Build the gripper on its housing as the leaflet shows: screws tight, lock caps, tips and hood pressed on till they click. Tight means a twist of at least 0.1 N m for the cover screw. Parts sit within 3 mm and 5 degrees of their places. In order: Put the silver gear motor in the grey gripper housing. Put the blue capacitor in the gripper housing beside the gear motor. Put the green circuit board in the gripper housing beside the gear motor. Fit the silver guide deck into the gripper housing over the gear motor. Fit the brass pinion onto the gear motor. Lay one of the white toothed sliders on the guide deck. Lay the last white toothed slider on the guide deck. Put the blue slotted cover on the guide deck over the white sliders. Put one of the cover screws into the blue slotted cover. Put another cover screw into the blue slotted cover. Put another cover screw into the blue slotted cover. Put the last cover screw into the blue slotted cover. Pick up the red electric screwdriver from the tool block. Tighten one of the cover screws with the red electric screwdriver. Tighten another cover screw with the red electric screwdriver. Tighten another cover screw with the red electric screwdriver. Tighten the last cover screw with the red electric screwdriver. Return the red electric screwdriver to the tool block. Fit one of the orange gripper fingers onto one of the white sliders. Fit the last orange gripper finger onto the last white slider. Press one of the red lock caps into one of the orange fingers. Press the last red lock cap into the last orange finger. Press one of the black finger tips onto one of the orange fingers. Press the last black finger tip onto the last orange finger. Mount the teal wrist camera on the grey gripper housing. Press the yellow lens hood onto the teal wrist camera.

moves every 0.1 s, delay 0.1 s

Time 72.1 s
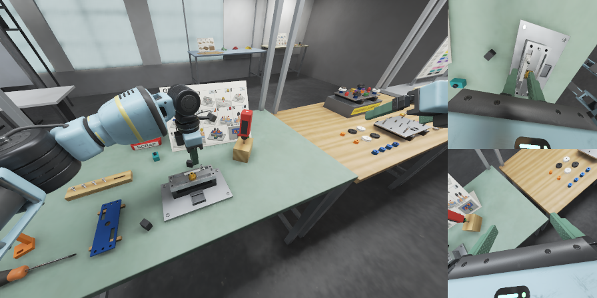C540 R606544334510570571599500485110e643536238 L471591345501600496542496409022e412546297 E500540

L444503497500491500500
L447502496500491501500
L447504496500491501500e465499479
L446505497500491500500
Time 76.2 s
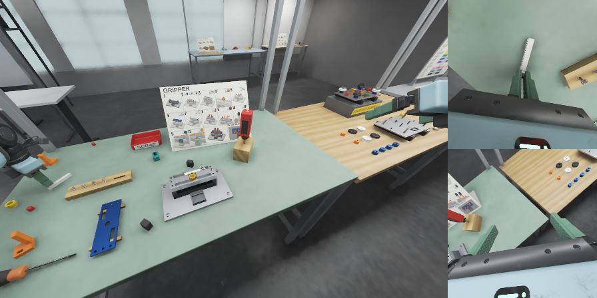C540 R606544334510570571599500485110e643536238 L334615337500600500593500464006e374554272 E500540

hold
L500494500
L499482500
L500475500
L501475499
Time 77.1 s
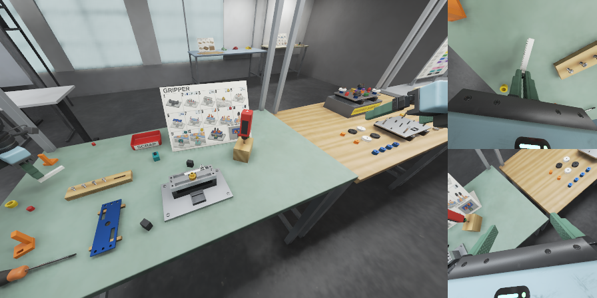C540 R606544334510570571599500485110e643536238 L334604337500600500593500464006e372549270 E500540

hold
L513499499500503500500
L527497498500505500500
L539494497500507500500e483496476
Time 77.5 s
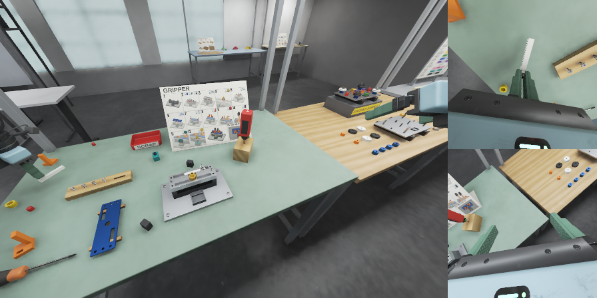C540 R606544334510570571599500485110e643536238 L336604337500600500593500462006e370549268 E500540

L548492497500509500500
L553493496500509499500
L554493496500509499500
L554493496500510499500
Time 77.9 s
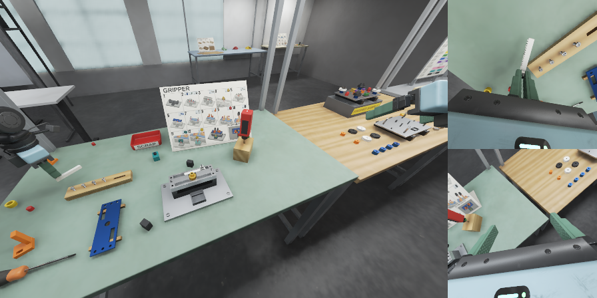C540 R606543333510570571599500485110e643536238 L355601336499600500588501452006e364548259 E500540

L553492496500510499500
L553492496500510499500
L553492496500509499500
L553491496500509500500e506496511
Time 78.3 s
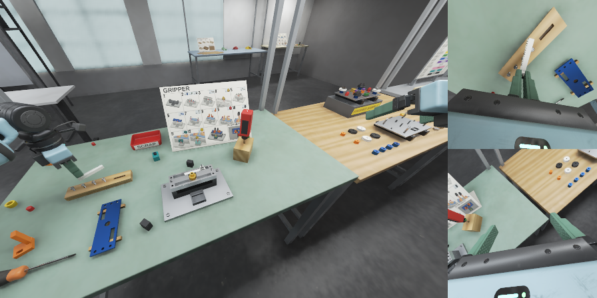C540 R606543333510570571599500485110e643536238 L379597334500600501579501439006e364548258 E500540

L554491496499510500500e508496513
L554491497499510499500e511497517
L553492497500509499500
L553491497500509500500
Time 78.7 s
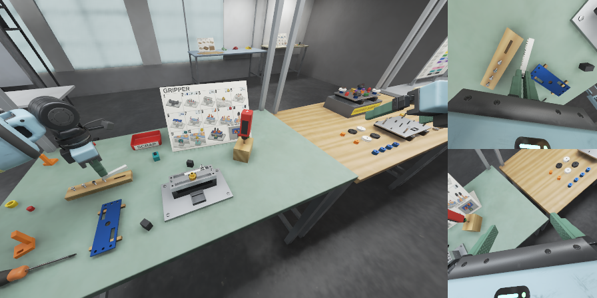C540 R606544334510570571599500485110e643536238 L402594332500600500570500428006e367547264 E500540

L554491497500510500500
L553492498500510499500
L553493498500509499500e523496525
L553493497500509500500e525495525
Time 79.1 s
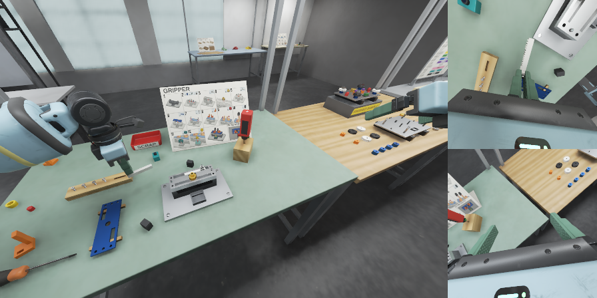C540 R606544334510570571599500485110e643536238 L426590331500600501558500419006e375547274 E500540

L553492496500510500500e529496526
L552492496500510500500e531496525
L550493497500509499500e530496522
L541503498500507499500
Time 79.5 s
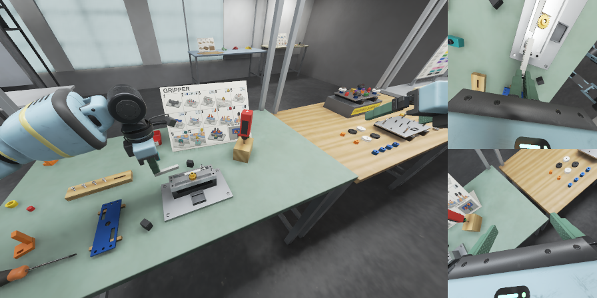C540 R606544334510570571599500485110e643536238 L449587329500600501546501411006e387545285 E500540

L531514498500505500500
L517520498500503500500
L506519499
L500512500
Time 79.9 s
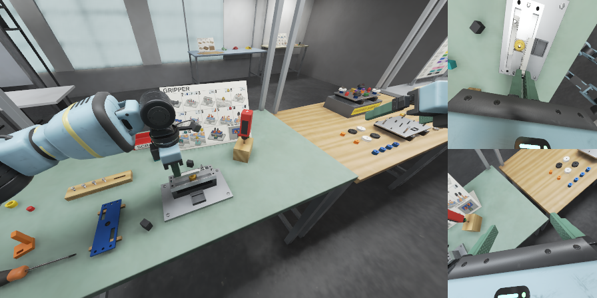C540 R606544334510570571599500485110e643536238 L463591328500600501538500408006e396547291 E500540

L499504500
hold
hold
L501501501499501499500
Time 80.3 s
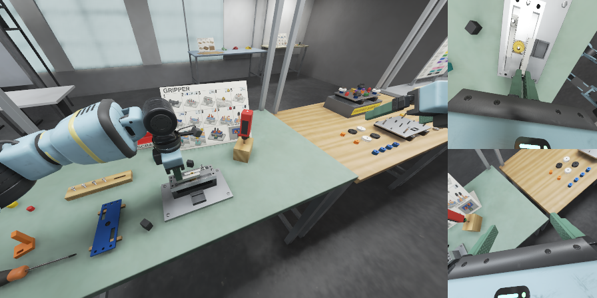C540 R606544334510570571599500485110e643536238 L463594328501600501538500408006e396549290 E500540

L502503503498502498500
L502504502
L501504500
L500505499
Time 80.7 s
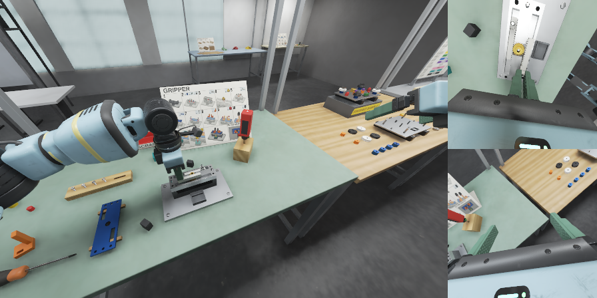C540 R606544334510570571599500485110e643536238 L464595329502600499537498407006e397550291 E500540

L499505500
L500505500
L500505500
hold
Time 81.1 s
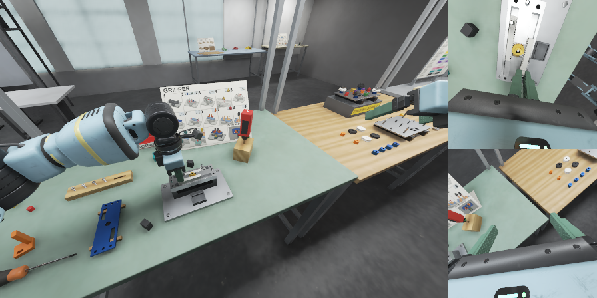C540 R606544334510570571599500485110e643536238 L464597329502600499537498407006e397551291 E500540

L500501500
hold
hold
L500505501
L500509501499500500500
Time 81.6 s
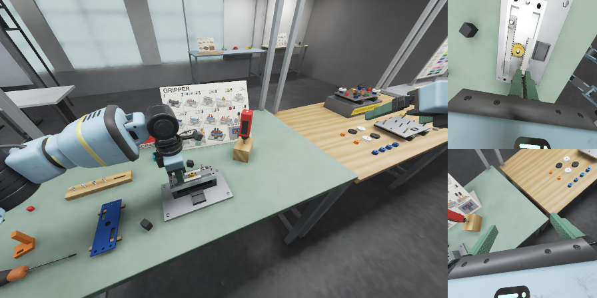C540 R606544334510570571599500485110e643536238 L464598329502600499537498407006e397551290 E500540

L500507500
L500503500500500500514
L500503500500500500508
hold
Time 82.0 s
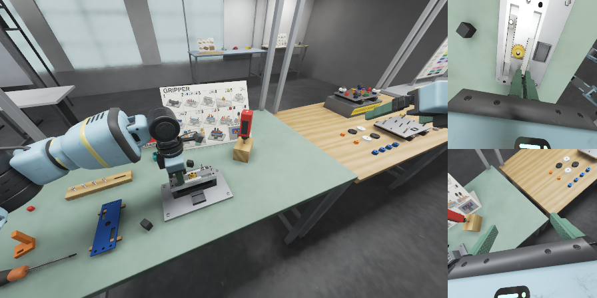C540 R606544334510570571599500485110e643536239 L464600329502600498537498407008e397552291 E500540

hold
L500499500
hold
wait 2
L499486500
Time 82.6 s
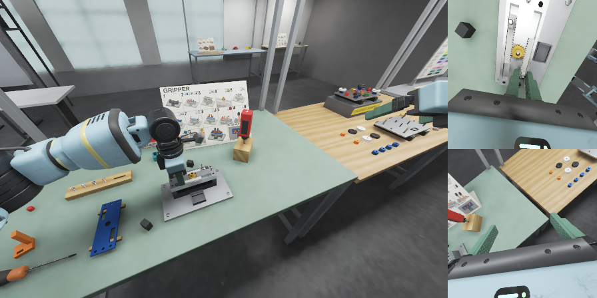C540 R606544334510570571599500485110e643536238 L464601329502600498537497407014e397553291 E500540

L497474499500498500540
L487477493500489500540e487486494
L474487486500478501540
L464498482500470501540
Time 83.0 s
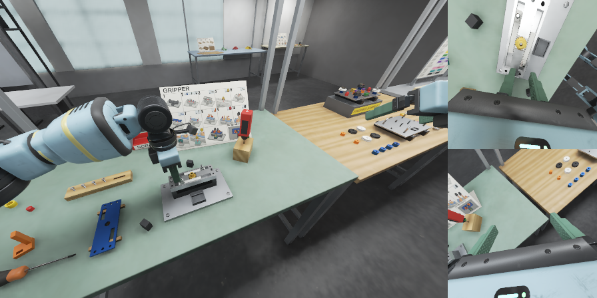C540 R606544333510570571599500485110e643536238 L460592327502600498547498412036e394548289 E500540

L459505481500466500530
L458510480500465500500
L459510479500466501500
L459510479500466501500
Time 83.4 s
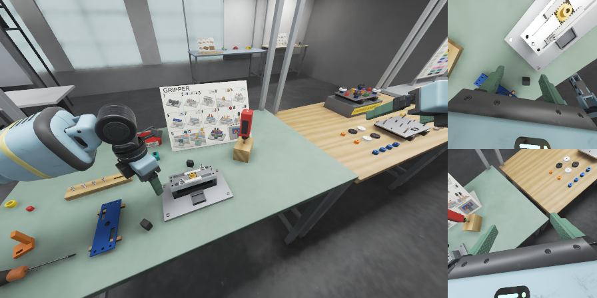C540 R606543333510570571599500485110e643536238 L442595318502600500584498447074e379549278 E500540

L460510479500466501500e470499463
L460511478499465500500e473497461
L460511478499465500500
L459512478499466501500
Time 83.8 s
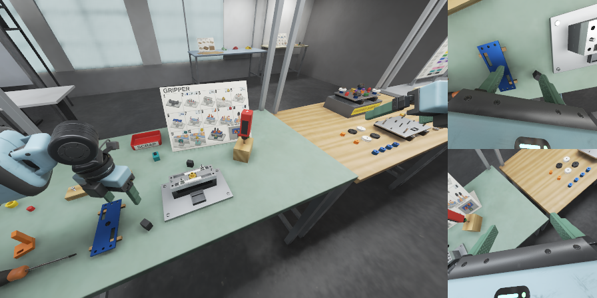C540 R606544334510570571599500485110e643536238 L424600309501600501600499497074e366550262 E500540

L461512480499469501500
L474516486500478500500
L488520492500489500500
L496514497
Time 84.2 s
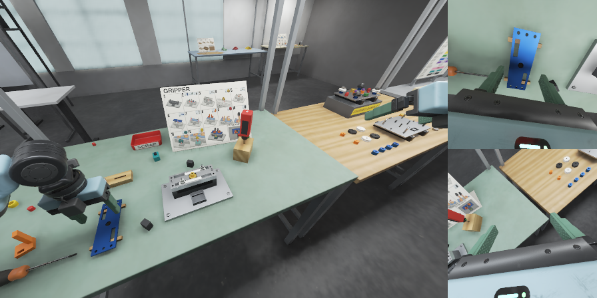C540 R606544334510570571599500485110e643536239 L411606302500600501593499536074e358550246 E500540

hold
L500500500500500500500
L500499500
L500501500
L501509501
L502517501
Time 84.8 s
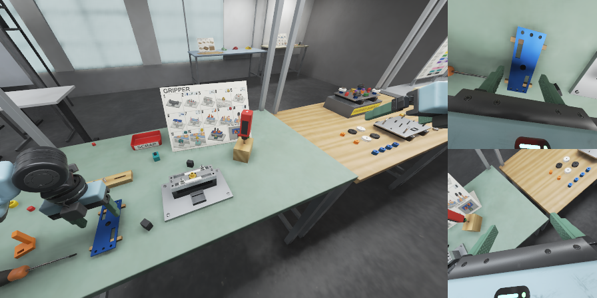C540 R606544334510570571599500485110e643536238 L410609301500600500593500537074e358550244 E500540

L501521500
L501520499
L500512499
L500504500
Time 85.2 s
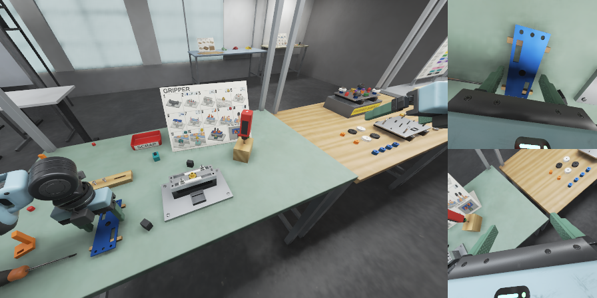C540 R606544334510570571599500485110e643536238 L411617301500600500593500537074e358553245 E500540

hold
hold
L500499500500500500460
L500499500500500500460
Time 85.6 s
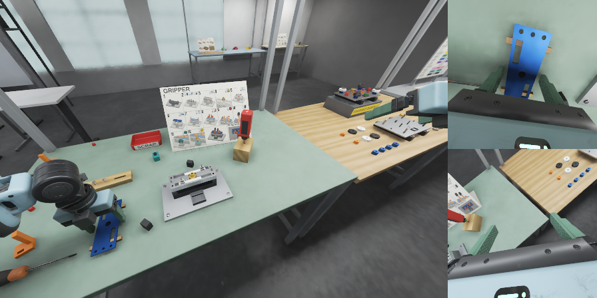C540 R606544334510570571599500485110e643536238 L411618301500600500593500537074e358553245 E500540

L500500500500500500460
L500500500500500500460
L500498500500500500490
L499488500500500500490
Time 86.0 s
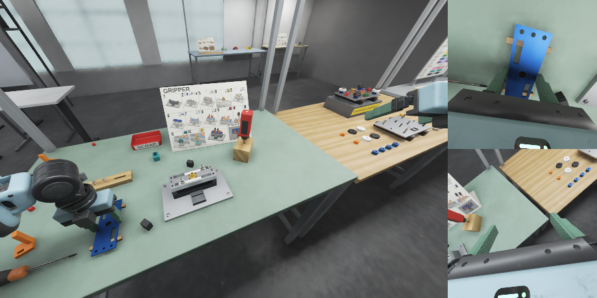C540 R606544334510570571599500485110e643536238 L411618301500600500593500537058e358553245 E500540

L499477500500500500490
L500474500
L500477501
L500487500
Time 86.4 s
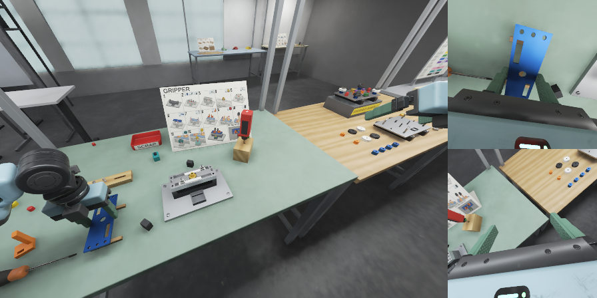C540 R606544334510570571599500485110e643536238 L410609301500600500593500537058e358551245 E500540

hold
hold
hold
L504488502500502500500
L509478505500506500500
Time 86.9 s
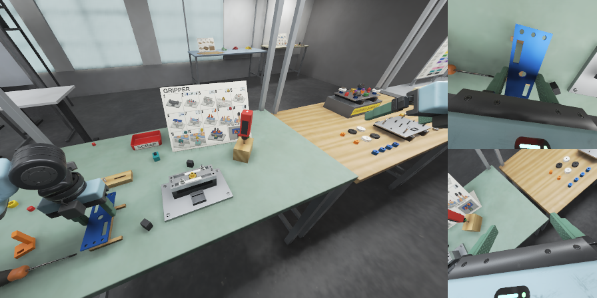C540 R606544334510570571599500485110e643536238 L410607301500600500593500537058e358550244 E500540

L523480513500516501500e510495527
L537486521500526501500
L544490526500531500500
L545492526500532500500
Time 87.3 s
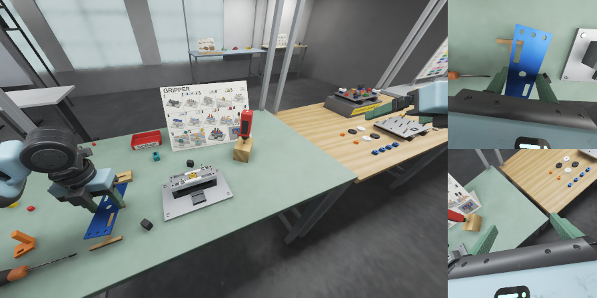C540 R606544334510570571599500485110e643536239 L420598306499600500599501515058e363549256 E500540

L544492526501533500500
L544491526501533500500
L544490525500533500500e535495537
L545490525500533500500e538493535
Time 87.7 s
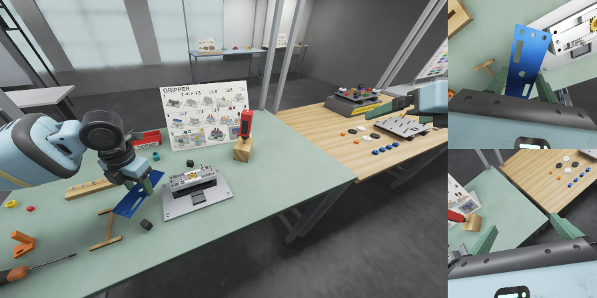C540 R606544334510570571599500485110e643536238 L439595318500600500594501465058e376550275 E500540

L545491526501533500500e540494532
L544492526501533500500e541495528
L544492526500532499500e543495525
L541495523500529499500e540496520
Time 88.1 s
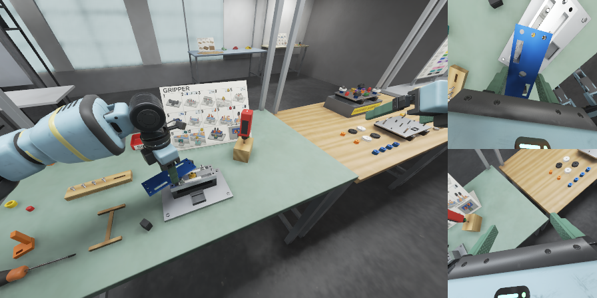C540 R606543333510570571599500485110e643536238 L459591329500600500565501424058e394547289 E500540

L528505515501520500500
L513513507501510500500
L503512502
hold
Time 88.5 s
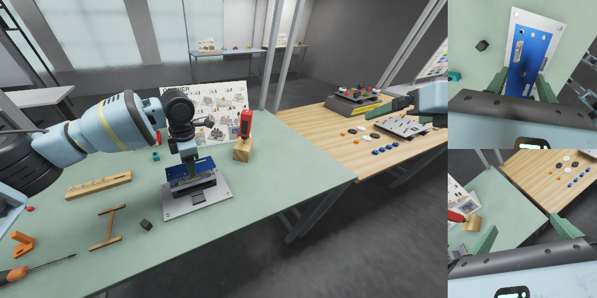C540 R606544334510570571599500485110e643536238 L472593336500600500538500407058e407547295 E500540

hold
L500500500500500500500
hold
L499501500
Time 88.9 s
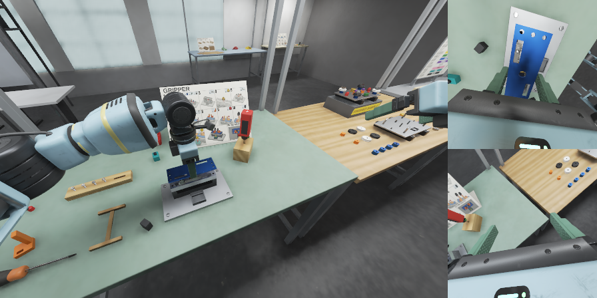C540 R606544334510570571599500485110e643536238 L472594336500600501538500407058e407548295 E500540

L498501501499501500500
L499503501
L500504500500500500500
L500505500
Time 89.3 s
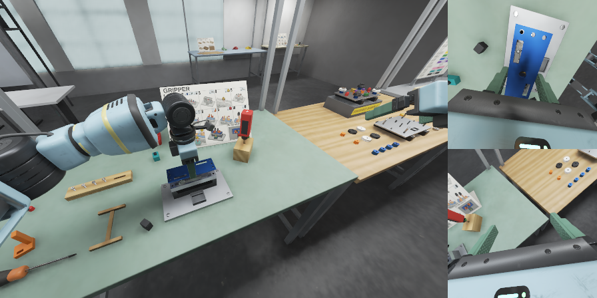C540 R606544334510570571599500485110e643536238 L472595337500600500537500407058e407548295 E500540

L499504500
L499504500
L500505500
L500505500
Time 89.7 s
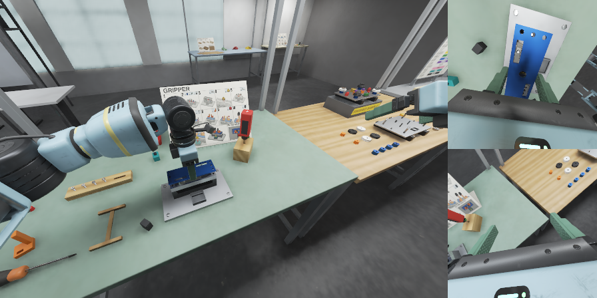C540 R606544334510570571599500485110e643536238 L471597336500600500537500407058e407550295 E500540

L500505501
L500505501
L500504500
L499502500
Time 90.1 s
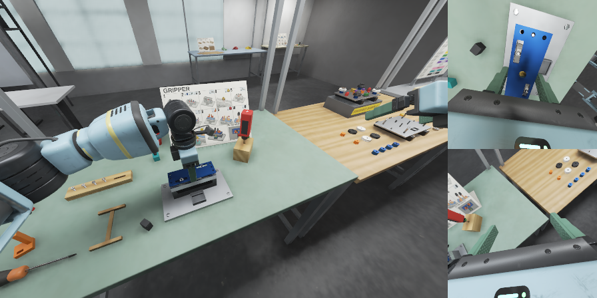C540 R606544334510570571599500485110e643536238 L471599337500600500537500407058e407551295 E500540

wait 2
L499499500
L499496500
L500495500
L501497499
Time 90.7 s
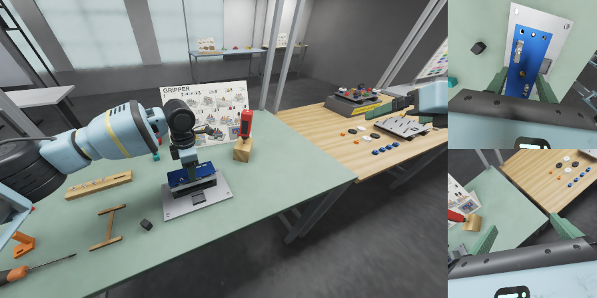C540 R606544334510570571599500485110e643536238 L471598337500600500537500407058e407551295 E500540

L501501499
L500504500
L500505500
L500504500
